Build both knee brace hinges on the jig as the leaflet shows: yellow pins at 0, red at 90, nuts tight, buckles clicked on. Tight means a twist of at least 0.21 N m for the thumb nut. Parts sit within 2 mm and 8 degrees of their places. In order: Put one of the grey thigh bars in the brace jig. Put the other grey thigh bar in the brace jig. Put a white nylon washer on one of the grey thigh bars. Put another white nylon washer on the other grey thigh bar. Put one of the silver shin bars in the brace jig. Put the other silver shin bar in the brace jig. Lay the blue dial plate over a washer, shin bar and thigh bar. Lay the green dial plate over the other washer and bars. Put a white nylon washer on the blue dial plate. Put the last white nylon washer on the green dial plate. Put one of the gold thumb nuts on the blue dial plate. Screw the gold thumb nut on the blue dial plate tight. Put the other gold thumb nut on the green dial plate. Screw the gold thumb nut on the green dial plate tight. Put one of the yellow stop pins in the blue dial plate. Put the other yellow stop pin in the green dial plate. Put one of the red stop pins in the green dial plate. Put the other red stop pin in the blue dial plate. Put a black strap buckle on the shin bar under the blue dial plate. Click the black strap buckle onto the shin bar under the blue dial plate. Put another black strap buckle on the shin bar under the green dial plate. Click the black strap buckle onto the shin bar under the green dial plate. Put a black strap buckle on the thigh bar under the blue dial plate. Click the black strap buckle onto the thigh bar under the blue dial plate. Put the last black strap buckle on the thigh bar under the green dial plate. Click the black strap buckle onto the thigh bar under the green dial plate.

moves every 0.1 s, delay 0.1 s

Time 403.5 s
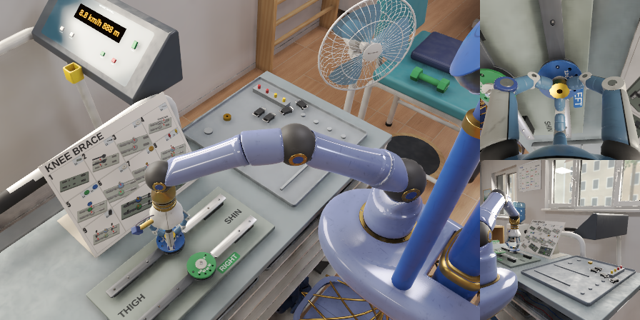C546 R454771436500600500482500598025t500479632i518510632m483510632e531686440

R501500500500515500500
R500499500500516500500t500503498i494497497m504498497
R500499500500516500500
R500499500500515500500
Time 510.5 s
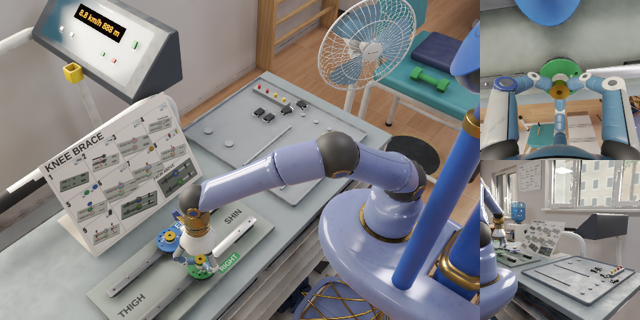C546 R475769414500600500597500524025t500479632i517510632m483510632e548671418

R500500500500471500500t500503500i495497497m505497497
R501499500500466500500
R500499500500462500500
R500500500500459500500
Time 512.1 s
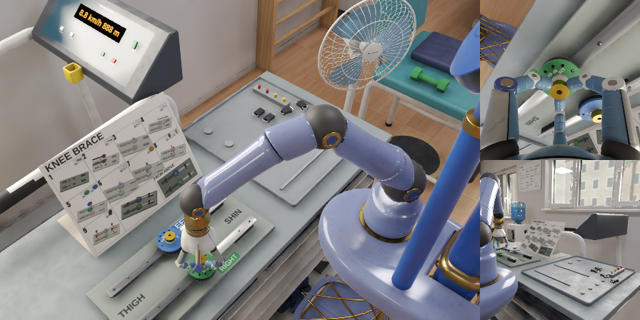C546 R475769416500600500407500537024t500479632i517510632m482510632e544669437

R501500500500469500500
R500499500500474500500
R500499500500480499500
R500500500500489499500
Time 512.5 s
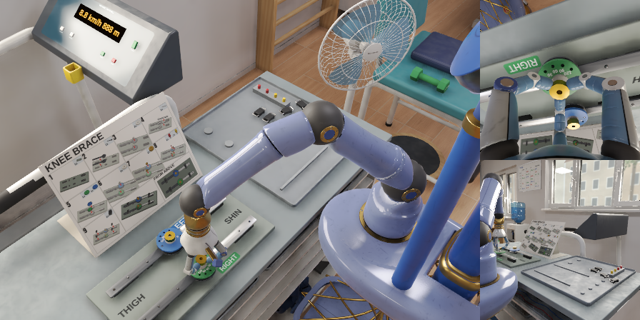C546 R475769417500600500401500490024t500479632i517510632m482510632e543669440

hold
hold
hold
hold
R501501500
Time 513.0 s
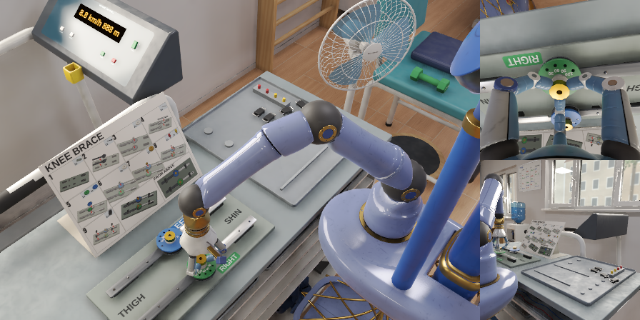C546 R475769417501600500402501480024t500479632i517510632m482510632e542669441

hold
hold
R500501500
hold
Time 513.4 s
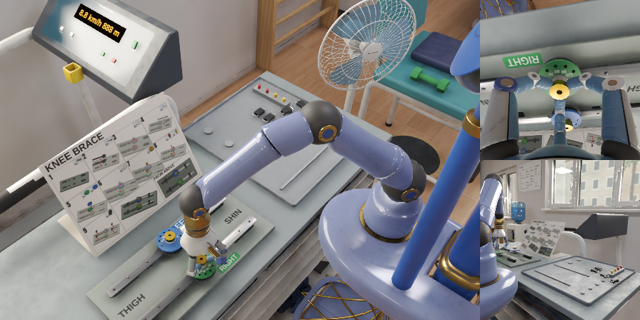C546 R475770417501600500402501480024t500479632i517510632m482510632e542669441

R500501500
hold
R500501500
hold
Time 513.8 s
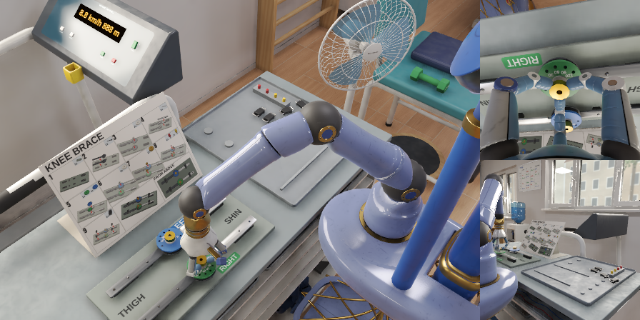C546 R475770416501600500402501480024t500479632i517510632m482510632e542670440

hold
R500500500
R500501500
R500501500500499501500
hold
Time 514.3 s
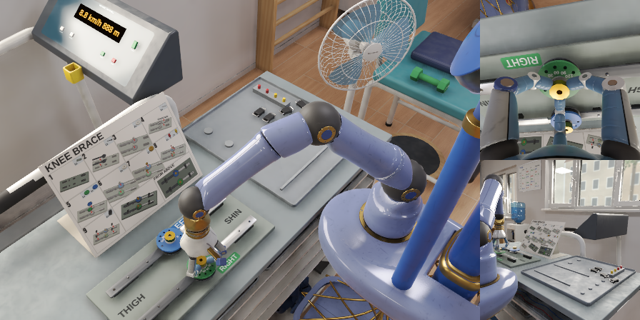C546 R475771416501600500402501480024t500479632i517510632m482510632e542670440

R501500500500500500500
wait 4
R500501500
hold
R500500500500506500500
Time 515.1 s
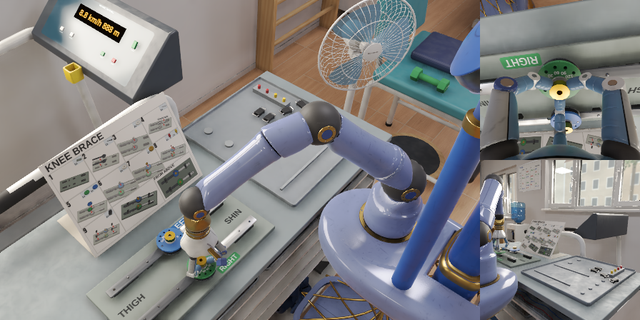C546 R475771416500600500402500480024t500479632i517510632m482510632e542670440

R500500500500516500500
R500501500500523500500
R501500500500525500500
R501500500500525500500
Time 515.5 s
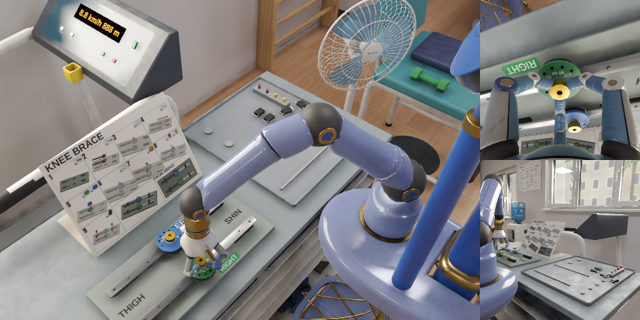C546 R475771417500600500400500500024t500479632i517509632m483510632e542670439

R500501500500525500500
R500501500500525500500
R500500500500525500500
R500500500500525500500
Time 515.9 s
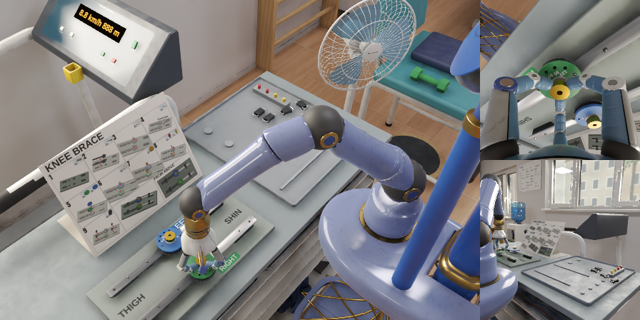C546 R475771416500600500407500538024t500479632i518509632m483510632e543669436

R500501500500524500500
R501501499500525500500
R500500499500525500500
R500500500500525500500
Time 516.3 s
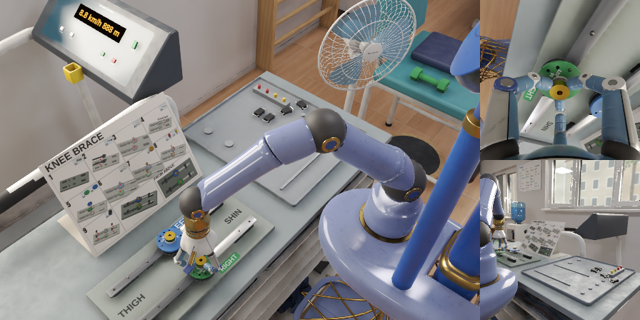C546 R476771416500600500428501569024t500479632i518509632m483511632e544669434

R500501500500525500500
R500501500501524500500
R500500499501524500500i494498497m504496498
R500500499500525500500
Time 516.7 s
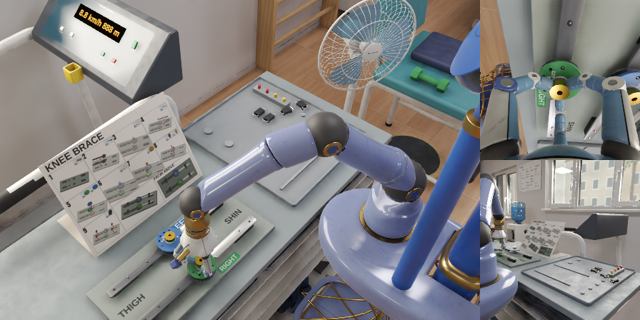C546 R476771416500600500459500591024t500479632i518509632m483511632e544670431

R501501500500525500500
R500501500500525500500
R500500500500525500500
R501500500500524500500
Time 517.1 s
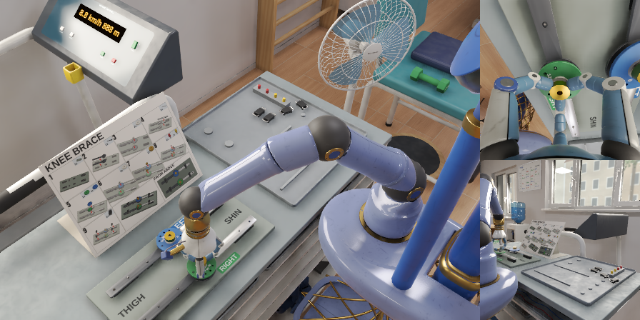C546 R476771415500600500496500600024t500480632i517510632m482510632e545670428

R500501500501524500500
R500501499501525500500
R500500499500525500500
R500500500500525500500
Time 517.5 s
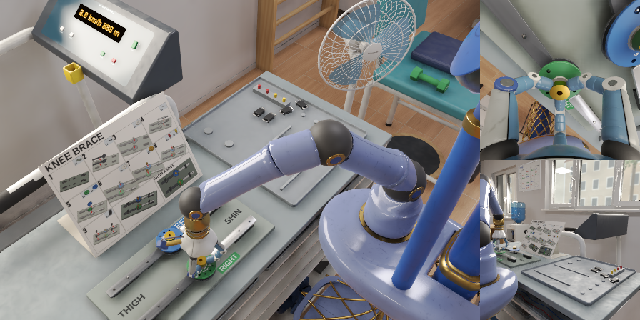C546 R476771415500600500533500594024t500480632i517510632m482510632e546670425

R500501500500525500500
R500501499500525500500
R500500500500524500500
R500500500501524500500
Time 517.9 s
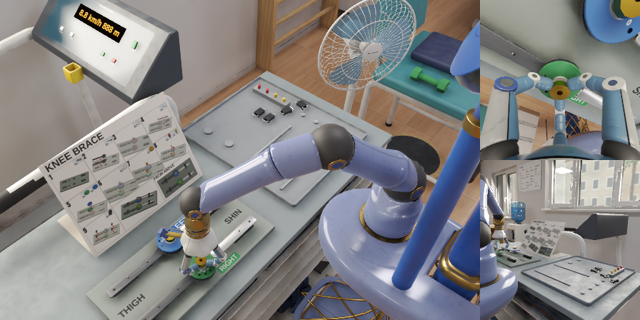C546 R476771415501600499566500575024t500480632i517510632m482510632e546671423

R500501499501525500500
R500501499500525500500
R500500500500525500500
R500500500500519500500
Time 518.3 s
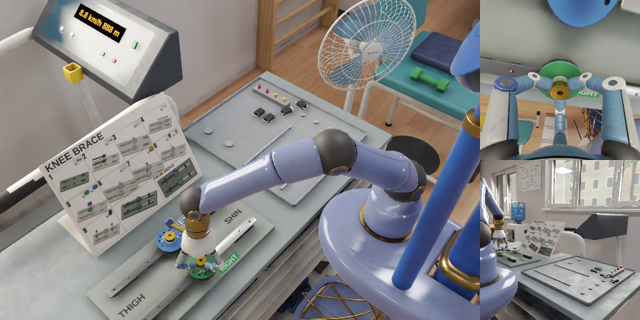C546 R475771414500600500589500545025t500480632i517510632m482510632e547672420

R500500499500509500500
hold
hold
Rt500502499i496498498m504498498
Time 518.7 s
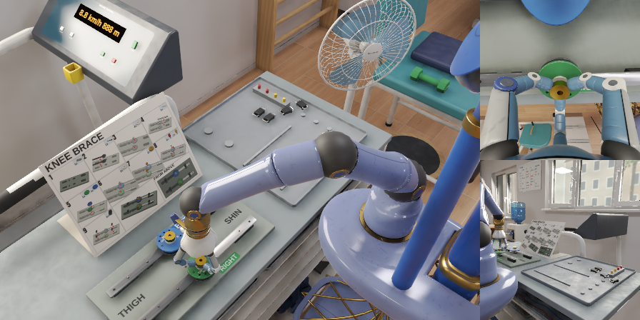C546 R475771414500600500596500529025t500479632i518510632m482511632e547672419

R500501500t500501500i498499500m501499500
Rt500499500i501500500m499500500
Ri501501500m499500500
Rt500498500i501501500m498501500
Rt500497500i502501500m498501500
Rt500494500i505503500m495503500
Ri505503500
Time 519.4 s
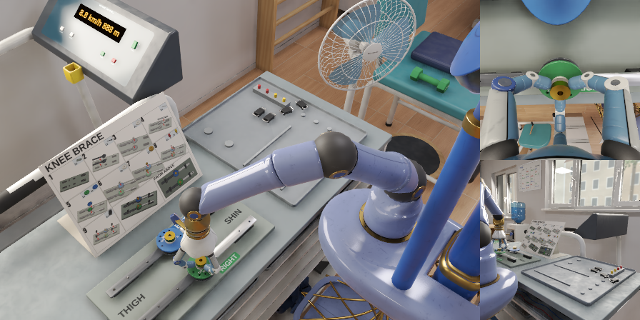C546 R475772414501600500596500529030t500476632i520511632m480512632e547672419

R500499500
hold
Rt500500501
Rt500500501
R500500501500498500500
